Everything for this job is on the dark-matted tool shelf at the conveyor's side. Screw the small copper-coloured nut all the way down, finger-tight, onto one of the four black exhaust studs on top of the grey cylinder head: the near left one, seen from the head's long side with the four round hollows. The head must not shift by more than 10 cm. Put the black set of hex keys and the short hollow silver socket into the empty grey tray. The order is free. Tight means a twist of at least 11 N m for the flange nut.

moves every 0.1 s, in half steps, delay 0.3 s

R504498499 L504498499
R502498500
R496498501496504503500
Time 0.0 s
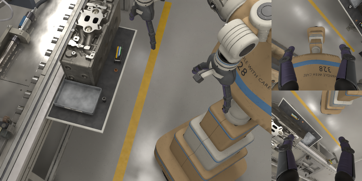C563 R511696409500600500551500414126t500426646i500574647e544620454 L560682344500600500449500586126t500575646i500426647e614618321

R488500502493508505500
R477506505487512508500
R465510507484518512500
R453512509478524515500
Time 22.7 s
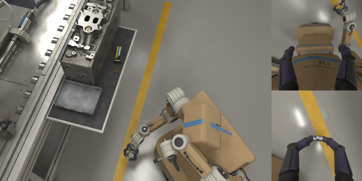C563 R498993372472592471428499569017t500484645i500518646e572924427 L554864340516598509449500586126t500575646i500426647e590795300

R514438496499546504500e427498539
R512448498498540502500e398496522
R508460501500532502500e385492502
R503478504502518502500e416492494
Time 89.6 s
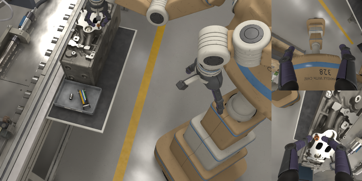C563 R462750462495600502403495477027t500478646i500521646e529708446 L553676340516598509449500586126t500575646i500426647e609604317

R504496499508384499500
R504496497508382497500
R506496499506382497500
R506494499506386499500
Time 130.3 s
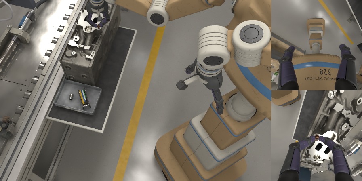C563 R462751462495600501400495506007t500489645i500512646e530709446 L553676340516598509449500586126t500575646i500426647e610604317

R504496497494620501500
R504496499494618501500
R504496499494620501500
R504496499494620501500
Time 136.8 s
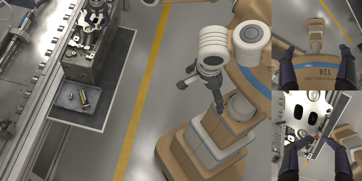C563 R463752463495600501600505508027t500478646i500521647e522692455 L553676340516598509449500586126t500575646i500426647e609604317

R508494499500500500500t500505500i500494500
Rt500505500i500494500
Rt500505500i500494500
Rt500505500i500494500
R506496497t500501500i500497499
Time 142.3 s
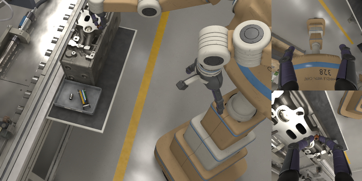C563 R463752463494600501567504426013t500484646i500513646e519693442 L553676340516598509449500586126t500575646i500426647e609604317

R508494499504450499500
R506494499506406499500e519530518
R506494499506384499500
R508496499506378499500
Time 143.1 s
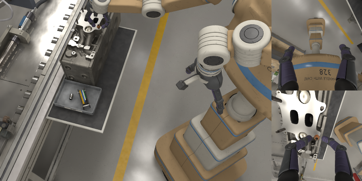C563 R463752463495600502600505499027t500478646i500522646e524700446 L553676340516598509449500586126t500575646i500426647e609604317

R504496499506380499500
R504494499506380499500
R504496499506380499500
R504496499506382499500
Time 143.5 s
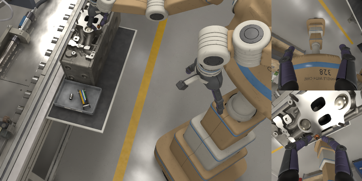C563 R463752463495600502555501584027t500478646i500522646e528706448 L553676340516598509449500586126t500575646i500426647e609604317

R506496501506380499500
R506496499506380497500
R504496499506382497500
R502496500506380499500
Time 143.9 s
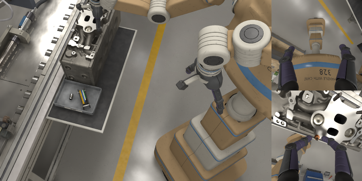C563 R462752463495600502468496595027t500478646i500522646e531709447 L553676340516598509449500586126t500575646i500426647e609604317

R504496499504380499500
R506496497506380497500
R504496497506380499500
R504496499506380499500
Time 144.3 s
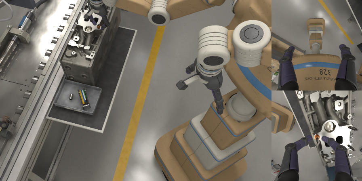C563 R462752463495600502411494544027t500478646i500522646e531709446 L553676340516598509449500586126t500575646i500426647e609604317

R504496499506380497500
R504496499508378497500
R504496499506380499500
R504496499506380499500
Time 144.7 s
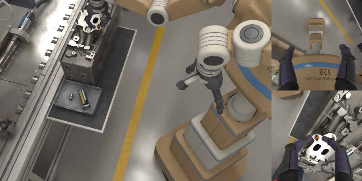C563 R463752462495600501415496448027t500478646i500522646e530708445 L553676340516598509449500586126t500575646i500426647e609604317

R504496499506382499500
R506496499506380499500
R506494499506380499500
R504496499506382497500e480462527
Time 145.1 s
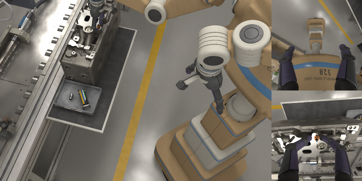C563 R463752463494600502487501401027t500478646i500522646e527705446 L553676340516598509449500586126t500575646i500426647e609604317

R504496497508380497500
R506494499506378499500
R508494499506380499500
R508492499506390499500
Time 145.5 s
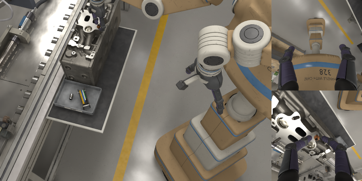C563 R463752463494600501561504421027t500478646i500522646e525701449 L553676340516598509449500586126t500575646i500426647e609604317

R508492497504432497500
R508494497500474498500
hold
hold
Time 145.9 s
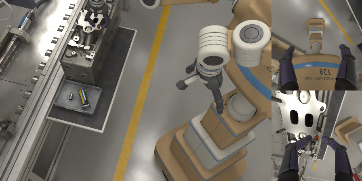C563 R463752464494600502600506497027t500478646i500522646e522693455 L553676340516598509449500586126t500575646i500426647e609604317

Rt500505500i500495500
hold
Rt500505500
Rt500505500i500495500
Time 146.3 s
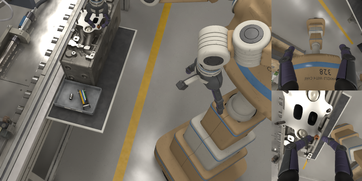C563 R463752463495600501600505508027t500478646i500522646e522692456 L553676340516598509449500586126t500575646i500426647e609604317

Rt500505500i500495500
Rt500505500
Rt500503500i500495500
Rt500503499i500497499
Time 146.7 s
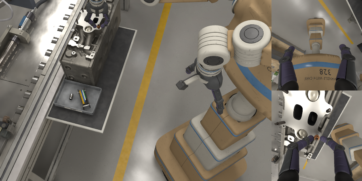C563 R463752463495600501600505508015t500485646i500516647e522692456 L553676340516598509449500586126t500575646i500426647e609604317

Rt500507497i500491496
Rt500511495i500485493
R506496499500508502500t500511495i500485493
R506496499498550502500t500511495i500485494
R508494499494594501500e507526481
R508496499494614501500
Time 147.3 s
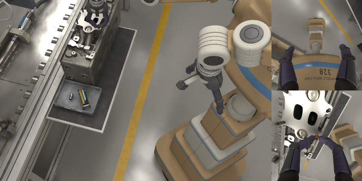C563 R463752463495600501600505507008t500488646i500512646e522692456 L553676340516598509449500586126t500575646i500426647e609604317

R508496499494620501500i500486494
R508496499494620503500
R508496499496620503500
R508496499496618501500
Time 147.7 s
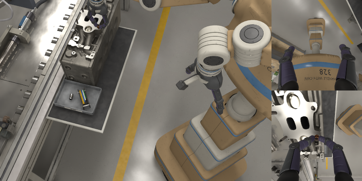C563 R463752463495600501582505442007t500488646i500511646e524699451 L553676340516598509449500586126t500575646i500426647e609604317

R506494499494616501500
R506494497494618503500
R508496499494622503500
R508496497494620503500
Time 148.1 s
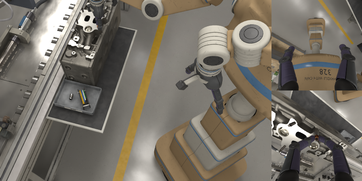C563 R463752463495600501506501400007t500488646i500511646e527704447 L553676340516598509449500586126t500575646i500426647e610604317

R506494497496618501500
R506494499494618501500
R506496499494620503500
R504496499494620503500
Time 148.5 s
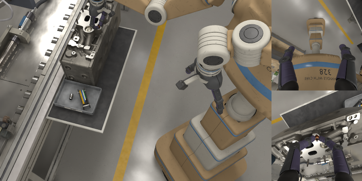C563 R463752462494600501425496434007t500489646i500512646e529708445 L553676340516598509449500586126t500575646i500426647e610604317

R504496499494618501500
R504496499494620501500
R504496499496620501500
R504496499496618501500
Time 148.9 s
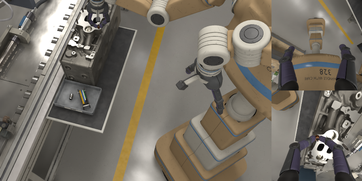C563 R463752462494600501400494506007t500489645i500513646e531710446 L553676340516598509449500586126t500575646i500426647e610604316

R506496499494618503500
R506496499494620503500
R506496499494620501500
R506496499496620501500
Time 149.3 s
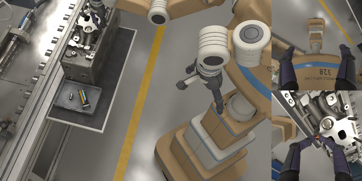C563 R462752463495600501452497588007t500489645i500513646e531709447 L553676340516598509449500586126t500575646i500426647e610604317

R506496499496620501500
R506496499494622501500
R506498499494620501500
R508498501494622501500
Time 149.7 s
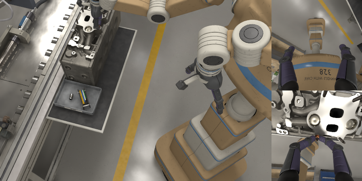C563 R462752463494600501528501596007t500489645i500513646e529707448 L553676340516598509449500586126t500575646i500426647e610604317

R508496501494620501500
R506496499494620499500
R506496499494618499500
R508496499496618501500
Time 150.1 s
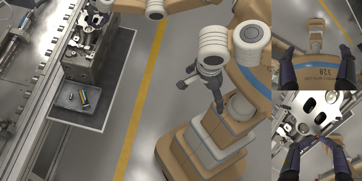C563 R463752463494600501596506526007t500488646i500511645e525702447 L553676340516598509449500586126t500575646i500426647e610604316

R508496499496612501500
R508496499498568498500
R508496499500526498500
hold
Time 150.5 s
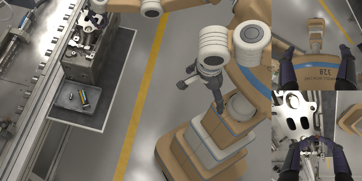C563 R463752463493600501581506442007t500488646i500511645e520695443 L553676340516598509449500586126t500575646i500426647e609604317

hold
Rt500506498i500493498
Rt500501500i500499500
Rt500498500i500502500
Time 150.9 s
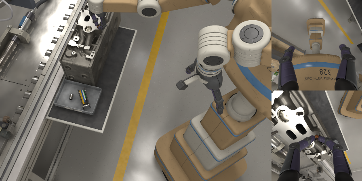C563 R463752463494600501567505426007t500488646i500511645e519693442 L553676340516598509449500586126t500575646i500426647e609604317

Rt500496500i500504500
Rt500492499i500509500
Rt500492500i500509501
Rt500495500i500506501
hold
R506494499502472500500e507510505
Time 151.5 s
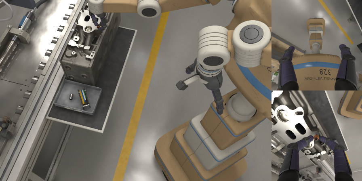C563 R463753463495600501567505426023t500480646i500518646e519693442 L553676340516598509449500586126t500575646i500426647e609604317

R506494499504426499500
R508494501506392499500
R508494501506382499500
R506496499506382499500
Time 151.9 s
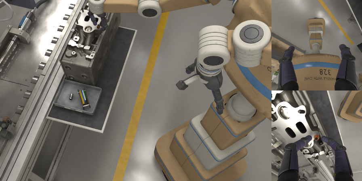C563 R463753463495600501578505438027t500478646i500521646e519694442 L553676340516598509449500586126t500575646i500426647e609604317

R506496499506382499500
R506496497506382499500
R504496497506380499500
R504496499504382499500
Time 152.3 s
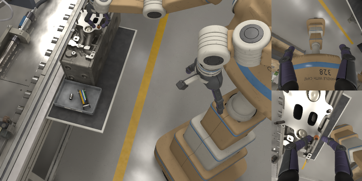C563 R463752464495600502595504532027t500478646i500521646e525702447 L553676340516598509449500586126t500575646i500426647e609604317

R504496499504382499500
R504496499506380499500
R504496499506382499500
R504496499506382499500
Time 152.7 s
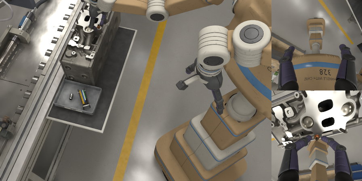C563 R463752463496600501533500594027t500478646i500521646e529706448 L553676340516598509449500586126t500575646i500426647e609604317

R506496499506382499500
R506496499504382499500
R504496499506380499500
R502496500506380499500
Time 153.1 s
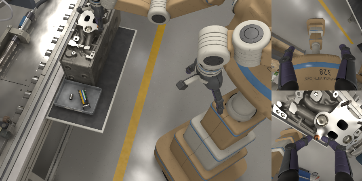C563 R462752463495600502448496585027t500478646i500521646e531709447 L553676340516598509449500586126t500575646i500426647e609604317

R504496499506380497500
R504496499506382497500
R504496499506380499500
R504496499506382499500
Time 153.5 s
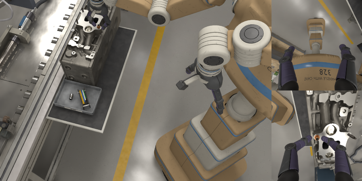C563 R463752463495600502401495512027t500478646i500521646e531709446 L553676340516598509449500586126t500575646i500426647e609604317

R506496499506382499500
R506494499506382499500
R504494497506380497500
R504496499508380497500
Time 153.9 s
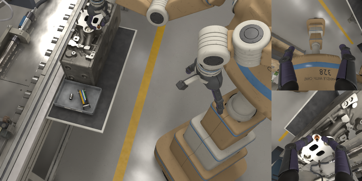C563 R463753463494600502428497430027t500478646i500521646e530708446 L553676340516598509449500586126t500575646i500426647e609604317

R504496499506380499500
R504496499506382499500e481468521
R504494499506382499500
R506494499506382497500
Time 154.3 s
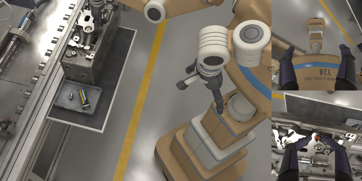C563 R463753463494600501511502401027t500478646i500521646e527705447 L553676340516598509449500586126t500575646i500426647e609604317

R506494499506380497500
R506494497506380499500
R508494497506382499500
R508494499504410497500
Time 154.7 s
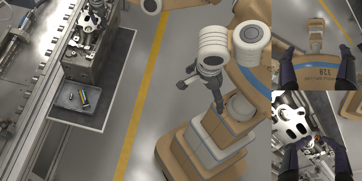C563 R463753463495600502578505438027t500478646i500521646e524699450 L553676340516598509449500586126t500575646i500426647e609604317

R508494499502456500500
hold
R506494497
hold
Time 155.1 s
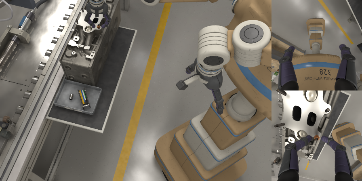C563 R463753464495600502600505508027t500478646i500521646e522692457 L553676340516598509449500586126t500575646i500426647e609604317

hold
Rt500505500i500495500
hold
Rt500505500
Rt500505500i500495500
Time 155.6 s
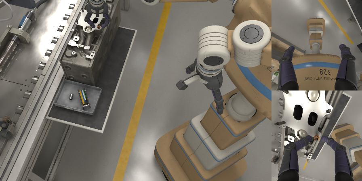C563 R463752464494600501600505508027t500478646i500521646e522692457 L553676340516598509449500586126t500575646i500426647e609604317

Rt500505500i500495500
Rt500505500i500495500
Rt500505500i500499500
Rt500503499i500495498
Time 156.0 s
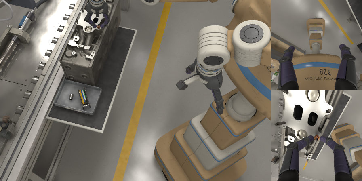C563 R463752464494600501600505508014t500485646i500515647e522692457 L553676340516598509449500586126t500575646i500426647e609604317

Rt500506496i500489495
Rt500510495i500483493
R508496499498526500500t500510495i500484493e503510494
R508494497496574501500e506522483
R508494497494610501500i500486494e509530477
R506496497494618503500e511532476
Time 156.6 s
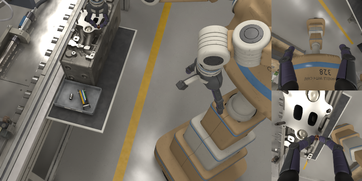C563 R463752464494600501600505506008t500488646i500512646e522692456 L553676340516598509449500586126t500575646i500426647e609604317

R506496499494620503500
R506494499494620503500
R506494499494622501500
R506496499494620501500
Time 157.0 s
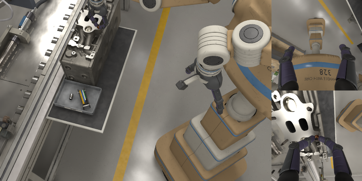C563 R463752463495600501581505442007t500488645i500511646e523697452 L553676340516598509449500586126t500575646i500426647e609604317

R506496499494620503500
R506494497496620503500
R506496497496618501500
R506496497494618503500
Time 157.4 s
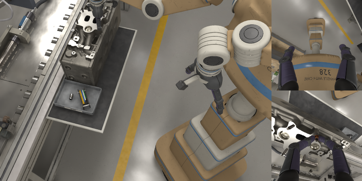C563 R463752463495600501494500400007t500488645i500511646e527705447 L553676340516598509449500586126t500575646i500426647e609604317

R506496497494618503500
R506496499494620503500
R506496499494620501500
R506496499494620501500
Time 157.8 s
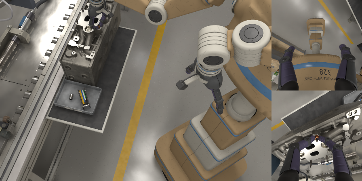C563 R463752462495600501426497433007t500488645i500512646e529708446 L553676340516598509449500586126t500575646i500426647e609604317

R506496499494618503500
R506494499494620503500
R506494499494622501500
R506496501494618501500
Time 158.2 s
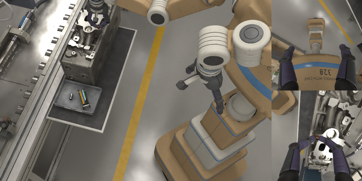C563 R462752462495600501402495517007t500489645i500512646e531709446 L553676340516598509449500586126t500575646i500426647e610604316

R506496501494620501500
R506496499494620501500
R506496499494620501500
R506496499494622501500
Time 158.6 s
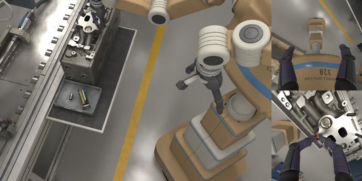C563 R462753463495600501463497593007t500489645i500512646e530709447 L553676340516598509449500586126t500575646i500426647e610604317

R506496499494620501500
R506496499494622501500
R506496499494620501500
R506496499494620499500
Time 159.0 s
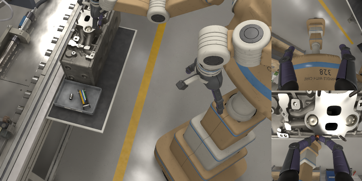C563 R462753463494600501548502587007t500488645i500512646e528706448 L553676340516598509449500586126t500575646i500426647e610604317

R506496499494622499500
R506496499494620501500
R506496499494620501500e477468481
R506496499494620501500
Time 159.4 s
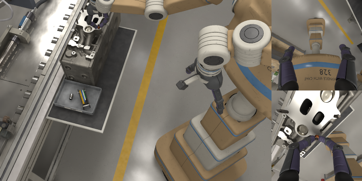C563 R463753463494600501599505516007t500488645i500512646e524701446 L553676340516598509449500586126t500575646i500426647e609604317

R508496499496592499500
R508496499498544498500
hold
hold
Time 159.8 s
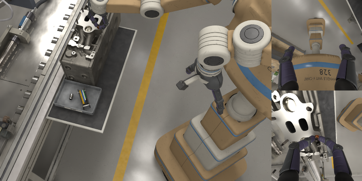C563 R463753463494600501581506441007t500488645i500512645e521696443 L554676340516598509449500586126t500575646i500426647e609604317

Rt500508497i500490496
Rt500503499i500497499
Rt500499500i500501500
Rt500497500i500503500
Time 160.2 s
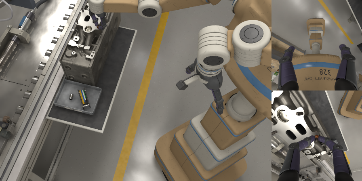C563 R463753463495600501568504427008t500487646i500512646e519694442 L553676340516598509449500586126t500575646i500426647e609604317

Rt500495500i500505500
Rt500492500i500508500
Ri500508501
Rt500496500i500505501
R506494499500492500500
R506494499504452499500
